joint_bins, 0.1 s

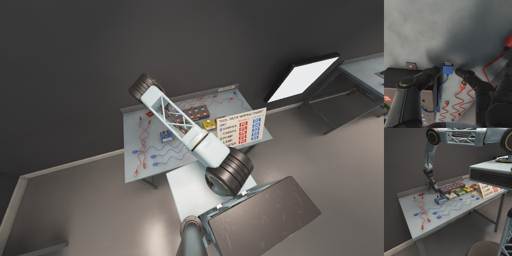R joints -25 76 -25 71 18 40 6, 840 71 878, -1 -24 -97, 100 -5 1, 33, tips 0 -29 176, 30 125 157, 0 27 178, -30 125 157. Torso joints 749. Camera 4 177 1885, 49 -21 -85, -40 -92 0

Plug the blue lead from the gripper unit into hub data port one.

128 128 128 128 128 128 128 56 128 128 128 128 128 128 128 128 128 128 128 128 128
